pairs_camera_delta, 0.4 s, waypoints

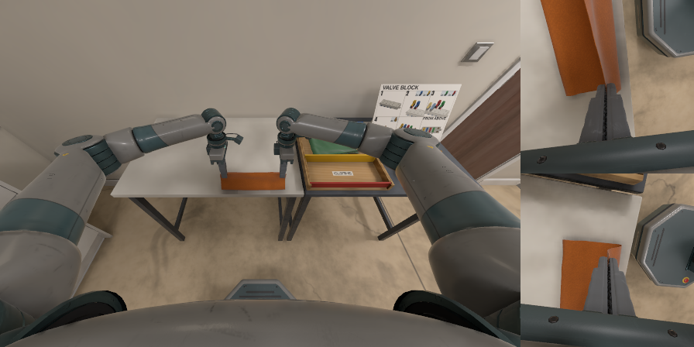R 99 3 774, 0 70 71, 1 71 -70, 2. L -159 5 772, 0 70 71, 0 71 -70, 2. Base. Head 0 52. Camera 686, 0 -61 -79

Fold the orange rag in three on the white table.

R: position x=-1 y=-14 z=+27 rotation rx=-6.2 ry=+0.1 rz=+0.1 grip=-2 | L: position x=-1 y=-13 z=+27 rotation rx=-5.7 ry=+0.1 rz=-0.1 grip=-2 | base forward=+0 left=+0 turn_left=+0.0 | head pan=+0.1 tilt=+0.0
